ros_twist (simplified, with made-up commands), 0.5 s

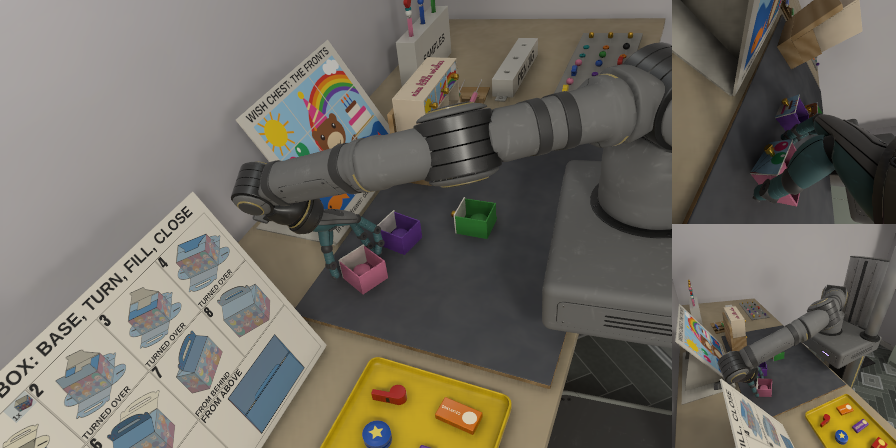R 481 82 36, -26 17 -95, -54 -84 0, 69, tips 13 -1 105, 17 79 107, 4 81 105. Base. Camera 118 723 677, 41 -68 -61, -91 -37 -19

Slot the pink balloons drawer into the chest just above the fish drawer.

twist: {linear: {x: 0.000, y: -0.001, z: -0.001}, angular: {x: 0.00, y: 0.00, z: 0.00}}
gripper: {position: 0.061}
thumb: {thumb_x: 0.000, thumb_y: 0.011, thumb_z: 0.000}
index: {index_x: 0.000, index_y: 0.001, index_z: 0.000}
middle: {middle_x: 0.000, middle_y: -0.010, middle_z: 0.000}
cmd_vel: {linear: {x: 0.000, y: 0.000}, angular: {z: 0.000}}
